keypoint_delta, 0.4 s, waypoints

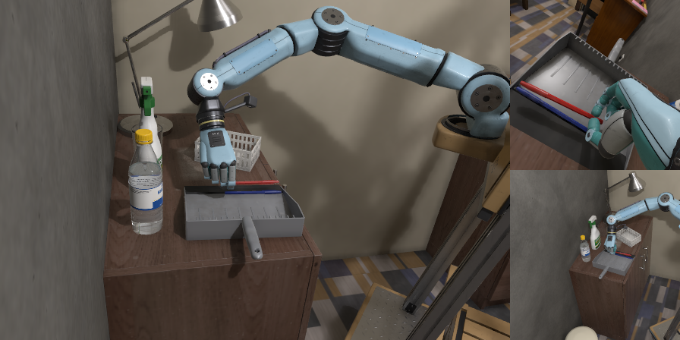R -21 498 844, 14 99 4, 24 0 -97, 0, tips 18 36 106, 19 53 108, 7 44 64, -10 42 57, -22 41 52. Camera 532, 4 47 88, 100 -9 0

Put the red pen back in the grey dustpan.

R508516471499500501498499492t501503499i501496498m500500500r500500500l500500500
